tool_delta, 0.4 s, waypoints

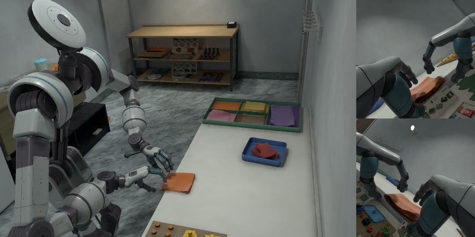R -173 995 1270, 69 71 13, 70 -70 13, 59, tips 21 18 153, 30 98 155, 6 98 155. L -141 995 1373, 52 71 -49, -51 71 48, 57, tips 21 -20 153, 30 -97 155, 6 -97 155. Base. Camera 1024, -3 45 89, 100 7 0

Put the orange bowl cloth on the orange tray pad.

R501499504500500500501t500499500i500501500m500500500 L500501504500500500503t500501500i500499500m500499500 B500500500
